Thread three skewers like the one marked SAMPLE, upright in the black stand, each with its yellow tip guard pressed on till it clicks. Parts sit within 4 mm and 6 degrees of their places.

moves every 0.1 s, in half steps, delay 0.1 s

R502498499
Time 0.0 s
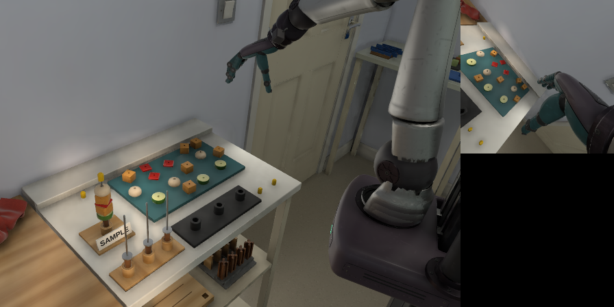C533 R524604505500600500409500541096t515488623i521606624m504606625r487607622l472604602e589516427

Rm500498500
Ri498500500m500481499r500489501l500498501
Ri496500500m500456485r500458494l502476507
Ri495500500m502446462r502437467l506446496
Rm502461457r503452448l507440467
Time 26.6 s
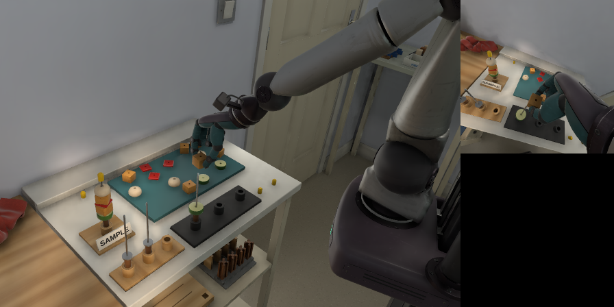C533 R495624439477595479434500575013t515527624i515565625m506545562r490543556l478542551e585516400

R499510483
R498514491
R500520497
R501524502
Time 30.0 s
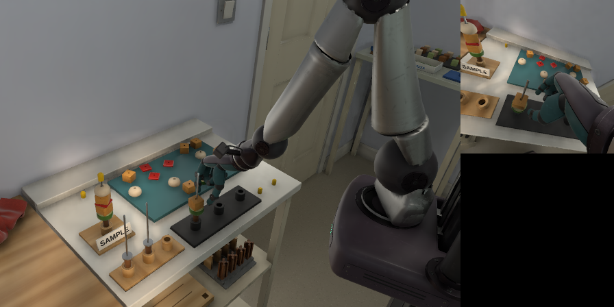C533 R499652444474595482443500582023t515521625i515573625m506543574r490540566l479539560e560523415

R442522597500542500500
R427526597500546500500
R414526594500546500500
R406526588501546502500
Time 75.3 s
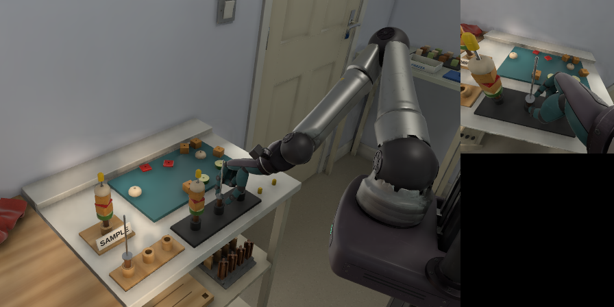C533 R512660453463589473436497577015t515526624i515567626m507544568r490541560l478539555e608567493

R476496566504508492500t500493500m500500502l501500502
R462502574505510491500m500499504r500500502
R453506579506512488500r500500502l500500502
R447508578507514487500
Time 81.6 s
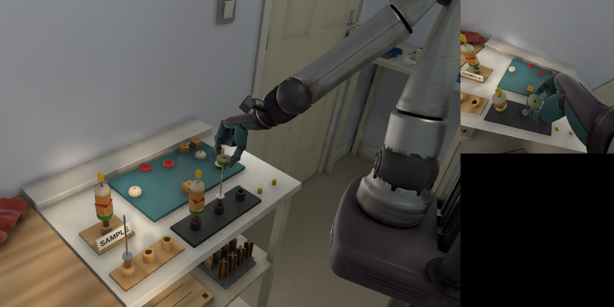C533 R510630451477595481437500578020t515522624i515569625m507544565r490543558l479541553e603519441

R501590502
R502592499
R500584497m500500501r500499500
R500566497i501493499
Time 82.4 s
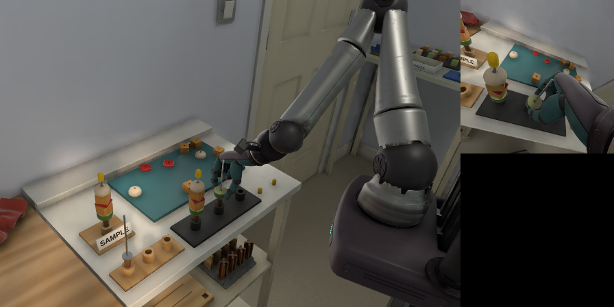C533 R509655451477595481437500577021t515521624i515569626m507544566r490542558l479541553e590543478

Rt500495500i500505500
Rt500495500i500507500m500499504r500498503l500499502
Rt500498500i500505500m500500506l501498503
Rm499500506r500500502l501498503
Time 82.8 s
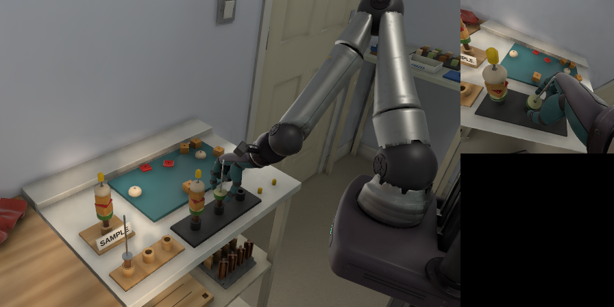C533 R509656451477595481437500578028t515517624i515575626m507544566r490542559l478540553e589544479

R504496502m499500505r500500502l501499503
R513486513500498500500r500500502l500500502
R518474529498496501500m500500502r500500502
R507470551498496501500r500500502l500500501e551460464
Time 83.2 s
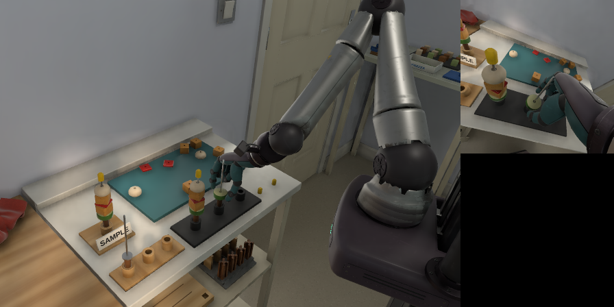C533 R510655451477595481437500577029t515516624i515578626m506543573r490541563l479538557e591543478

R485474568498494501500t500504500i500495500r500499503l500501502e532468469
R451492573r500499502
R427512569
R410532551500498500500t500505499i500495499
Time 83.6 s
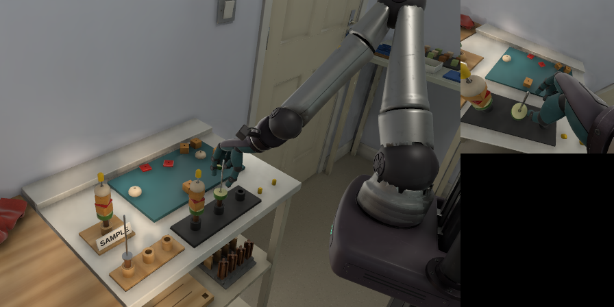C533 R508651462477595480434500576025t515519624i515574626m506544574r490540566l478539559e597538474

R408544538t500501500i499500500
R422544521
R442536511i500501500
R468522502
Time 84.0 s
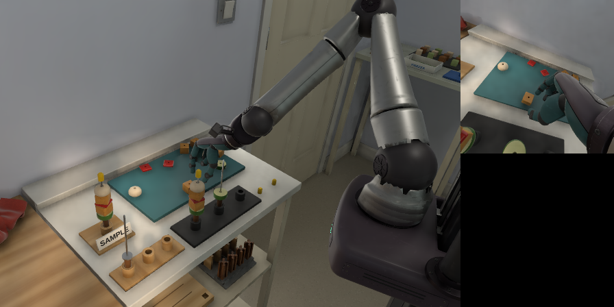C533 R493658469477595479434501575022t515521624i515573626m506544574r490540566l478539560e585547480

R487510500
hold
hold
hold
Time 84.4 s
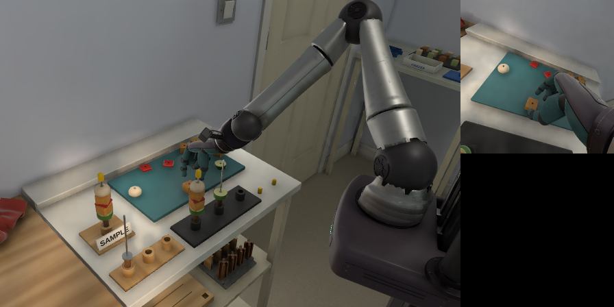C533 R488661470477595480434500575022t515521624i515572625m506544574r490540566l478539560e581551483

hold
hold
R500498497
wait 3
R503506500500498500500
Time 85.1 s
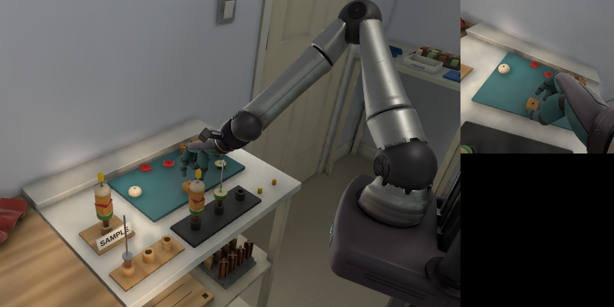C533 R488661470477595480434500575022t515521624i515572625m506544574r490540566l478539560e581551483

R503516500e498514510
R501528502498496501500e497528518
R501534502t501505500i500496500e495536522
R501532502e496534521
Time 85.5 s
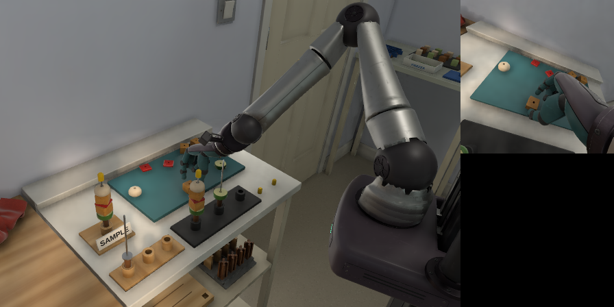C533 R488664470477595479433500574022t515521624i515572625m506544574r490540566l478539560e580553484

R503524500501498502500t500505500i500496500
Rt500504500i500495500
R502504499t500504500
Rt500499500i499500500
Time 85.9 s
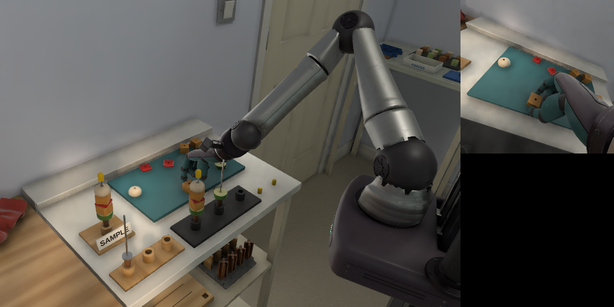C533 R488668470477595479432500573014t515527624i515568626m506544574r490540566l478539560e580558487

Rt500504499i500496499
Rt500508498i501491498m500500497r500500497l501500498
R502498499t501511497i502489497
R502492499m500500497r500500497l501500497
R502484499t501511497i501489497m500500497r500500497
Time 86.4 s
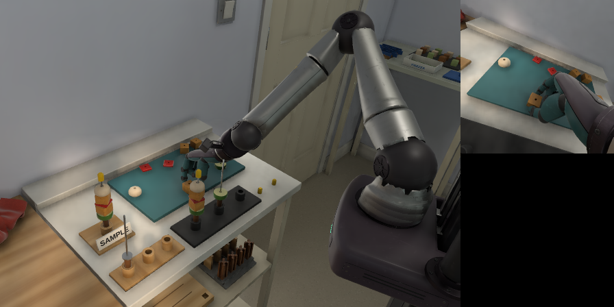C533 R488668470477595479432500573012t515528624i516566625m506544571r490540563l479539558e580559487

R502472499m500500497l501500498
R504460499m500500497r500500497l500500498
R515444496500502500500m500500497l500500498
R527430492m500500497r500501497l500500498
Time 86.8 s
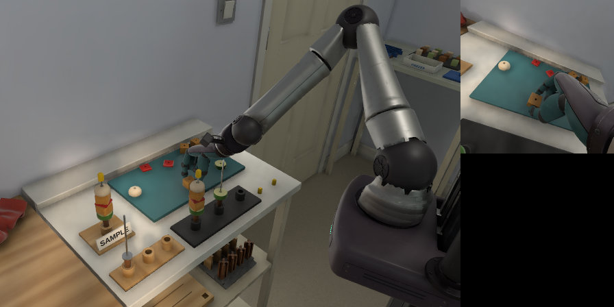C533 R489663470477595479432500573012t515528624i515566625m506544567r490540560l479539555e581555485

R541416488500504500500
R552406484m500500497r500501498l500501498e550392409
R558400479500504500500e554384382
R561398474500504500500e553384355
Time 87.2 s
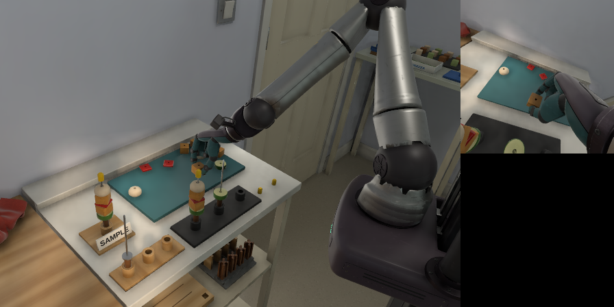C533 R495648468476595479433500575012t515528624i515566625m506544564r490541557l479540552e588540475

R559406468500504500500m500501499r499501499l500501499e547394334
R557416465499504498500
R546432468499504498500
R533446471498504501500r500502499e517456364
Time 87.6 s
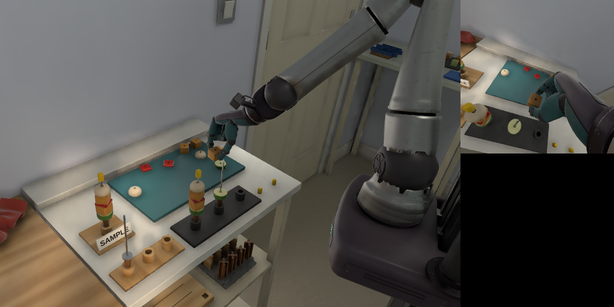C533 R506633463476595480436500576013t515528624i515566625m506545562r490542556l478541551e596521448

R523458474500502503500
R521468478
R520474477500502500500
R517482473
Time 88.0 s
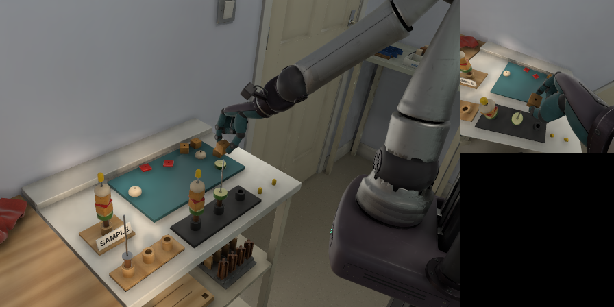C533 R510625459475595481437499577013t515528624i515566625m506545562r490543556l478541551e600515428

R511490478
hold
hold
hold
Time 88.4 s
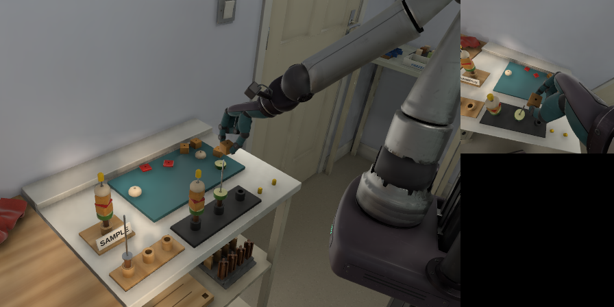C533 R511624455475595481437499578013t515528624i515566625m506545562r490543556l478541551e604515424

R503498500
hold
hold
hold
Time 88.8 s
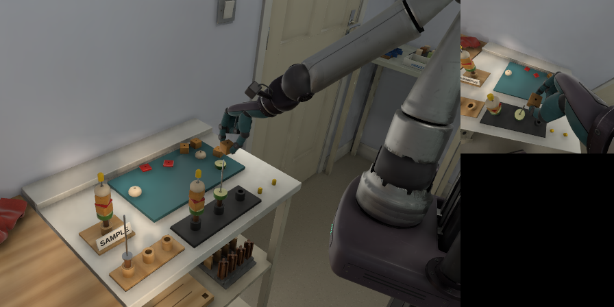C533 R511623455475595481437499578013t515528624i515566625m506545562r490543556l478541551e605515425

hold
hold
Rt500511497
R501500502
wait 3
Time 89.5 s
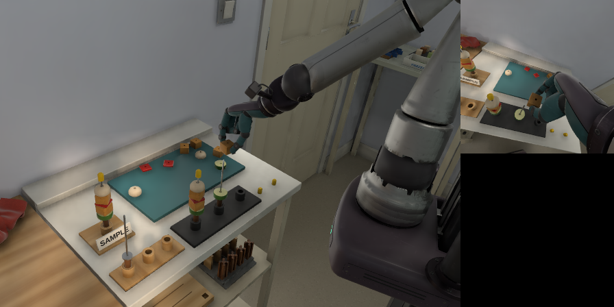C533 R511624455475595481437499578013t515528624i515566625m506545562r490543556l478541551e605515425

R498500491
R495502481
R492506473
R493508475
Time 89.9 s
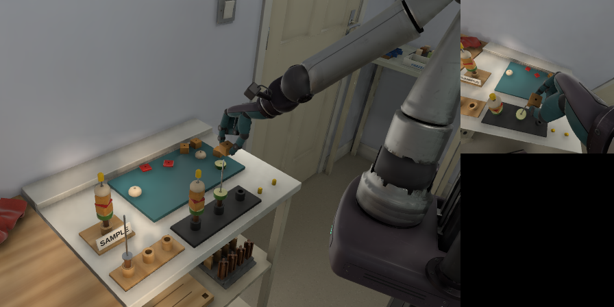C533 R511624454475595481437499578013t515528624i515566625m506545562r490543556l478541551e603515423

R495510484
R498512491
R500514497
R500516500e483502508
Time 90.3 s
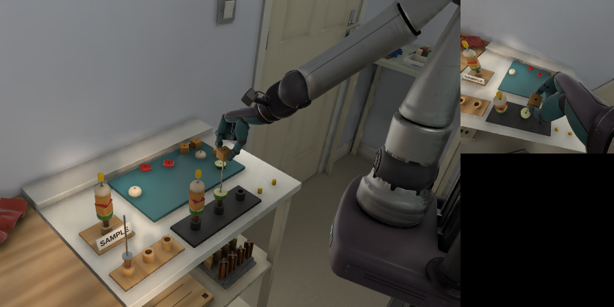C533 R510626451475595481437500578013t515528624i515566625m506545562r490543556l478541551e599514418

R501524502e481502518
R502532499e478504540
R502540499e482510571
R501550502
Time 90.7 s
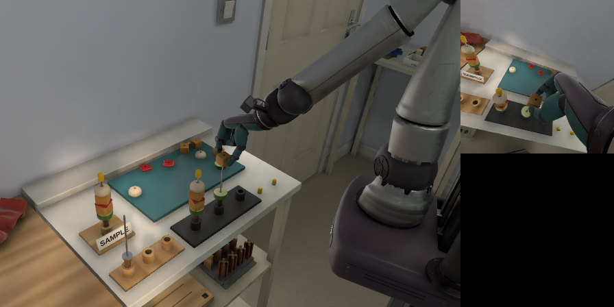C533 R510630451476595481437500578013t515528624i515566625m506545562r490543556l478541551e596514421

R501566502
R500576500
R499576498
R499566498e469570635
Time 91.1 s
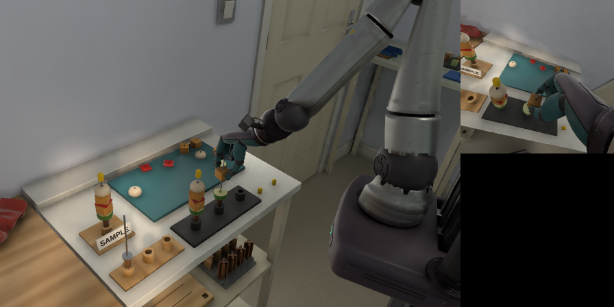C533 R510642451475595480437500578013t515528624i515566625m506545562r490543556l478541551e592520444

R502552499e478564604
R502536499t500506499i501494499e488550574
R502522499t500501500i500499500
R502512499t500498500i500502500
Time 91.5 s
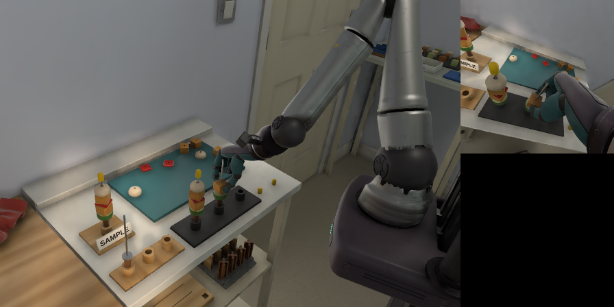C533 R509651451475595480437500578013t514528624i515567625m506545562r490543556l478541551e588531464

Rt500496500i500504500
Rt500495500i500505500m500499502r500499502l500500501
Rt500495500m500499506r500498504l500499503
Rt501497500r500497505
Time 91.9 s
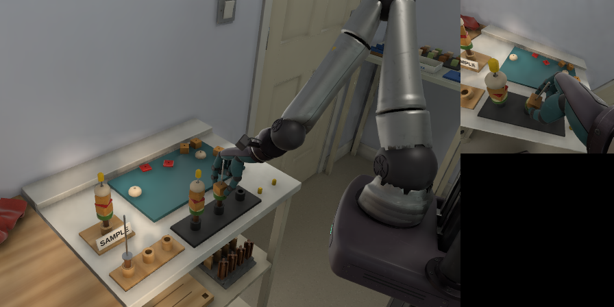C533 R509652451475595481437499578020t514523624i515571625m506544564r490543557l478541552e587533466

Ri500501500m500500506r500499506l501498505
R508490504m500500506r500500504l501500503e515494496
R520470509m500500505r500501503l500500503e545480479
R523456525m500500502r500500502l500500502e562464458
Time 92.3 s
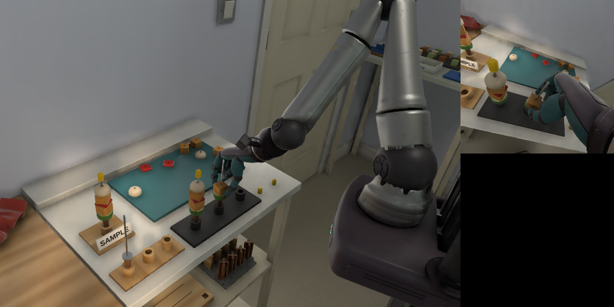C533 R510651451475595481437499578022t515521624i515573625m506543572r490541563l478540557e588533466

R512452547m500500501
R487464570500502500500m500500501r500499501l501500501
R455480585r500499501l501500501
R429496590500504500500
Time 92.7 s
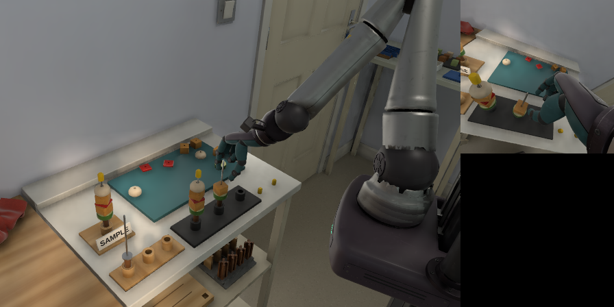C533 R510644460475595481438499578022t515521624i515573625m506543574r490540565l479540559e597527459

R409512588500504500500e435530537
R398522584500506500500
R391530575500506500500
R387536567500506500500e399554537
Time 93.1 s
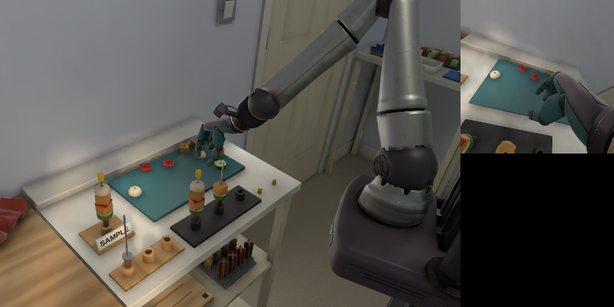C533 R495646475475595481440500580023t515521624i515573625m506543574r490540566l479539559e587531464

R384542560500506500500e394558528
R383546552502508499500
R384550547
R392550541503506500500
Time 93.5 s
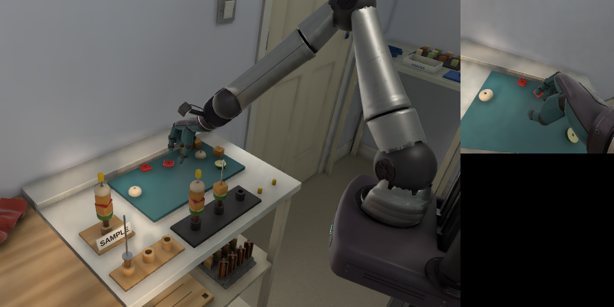C533 R475654485475595481442501582023t515521624i515573625m506543574r490540566l479539559e570541469

R402546535501506502500
R419538527501506502500
R440528517
R463518509
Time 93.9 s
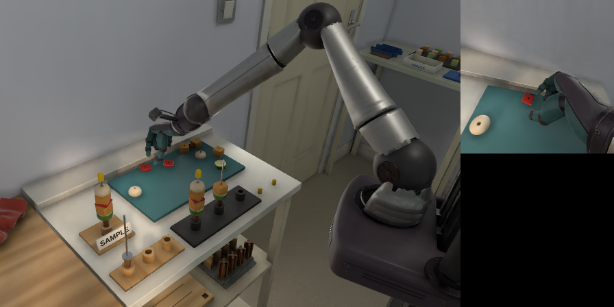C533 R458661491474595482445501583023t515521624i515573625m506543574r490540566l479539559e556553473

R484508505
hold
hold
hold
R502506499
